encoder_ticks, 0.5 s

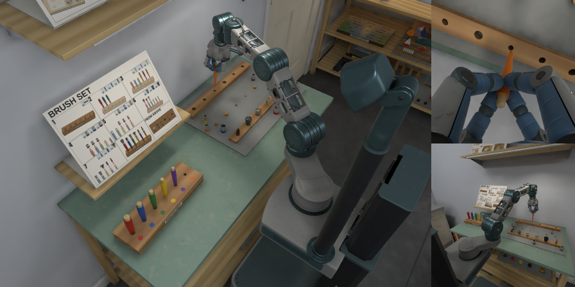R joints 44 -27 44 50 7 72 -88, 708 -295 185, 22 -11 -97, 43 90 0, 9, tips 0 -12 157, 14 0 157, 0 16 157, -15 0 156. Torso joints 593. Base. Camera -86 751 1184, 39 -52 -76, -80 -60 0
2546,1742,2544,2614,2127,2872,1043,9,0,-12,157,14,0,157,0,16,157,-15,0,156,593,0,0,2048

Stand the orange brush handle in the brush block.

2574,1701,2498,2680,2117,2856,1062,0,0,-2,151,-2,0,148,0,-2,147,1,0,147,593,0,0,2048
